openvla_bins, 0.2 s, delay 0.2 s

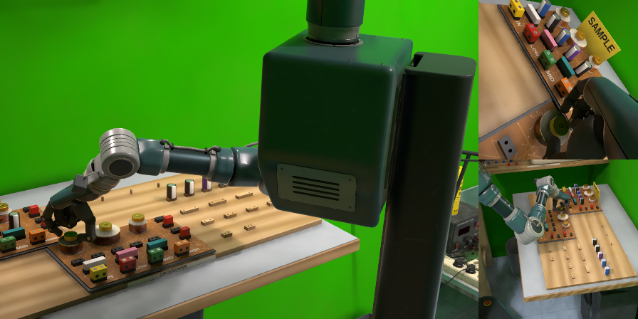R -330 157 1398, -4 93 37, -93 -17 33, 21, tips 17 22 107, 17 72 108, 7 43 74, -10 40 66, -22 39 60. Base. Camera 705, 4 -93 -36

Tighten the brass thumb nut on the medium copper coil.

128 128 128 128 131 129 32 128 128 128 129 125 128 128 128 128 128 128 128 128 128 128 128 128 128
